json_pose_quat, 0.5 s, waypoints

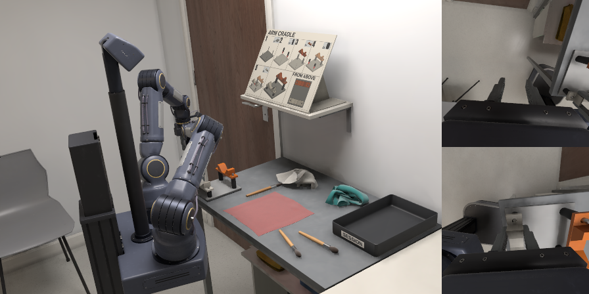R 256 321 59, 0 0 -100, 97 25 0, 32. L 266 549 121, 0 -1 -100, 26 -96 1, 43. Base. Camera -104 -1548 913, 23 91 -35, 95 -28 -11
{"right": {"position": [0.256, 0.321, 0.059], "rotation": [0.000, 0.613, 0.790, 0.000], "gripper": 0.032}, "left": {"position": [0.266, 0.549, 0.121], "rotation": [0.003, 0.991, 0.132, -0.002], "gripper": 0.043}, "base": [0.000, 0.000, 0.000]}

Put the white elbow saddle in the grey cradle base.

{"right": {"position": [0.256, 0.321, 0.051], "gripper": 0.000}}
